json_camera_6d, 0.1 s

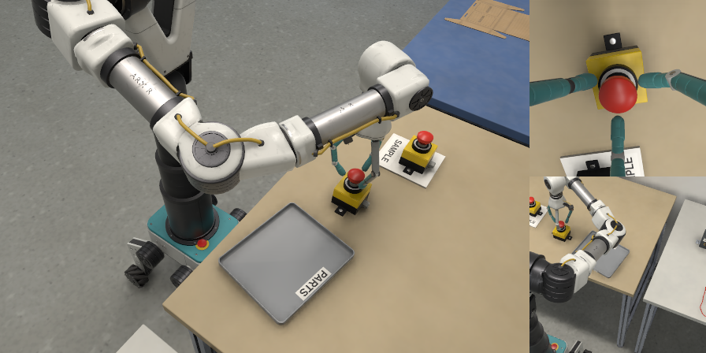R 215 -5 981, -1 67 75, -24 -73 64, 50, tips 0 -31 199, 27 16 199, -28 16 199. Camera 1677, 2 -66 -75
{"arm": {"position": [0.215, -0.005, 0.981], "rotation": [-0.971, 0.170, -0.170, -0.240, -0.727, 0.643], "gripper": 0.050, "thumb": [0.000, -0.031, 0.199], "index": [0.027, 0.016, 0.199], "middle": [-0.028, 0.016, 0.199]}}

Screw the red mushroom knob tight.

{"arm": {"position": [0.215, -0.004, 0.981], "rotation": [-0.603, 0.588, -0.539, -0.797, -0.461, 0.390], "gripper": 0.050, "thumb": [0.000, -0.031, 0.199], "index": [0.026, 0.016, 0.199], "middle": [-0.028, 0.016, 0.199]}}
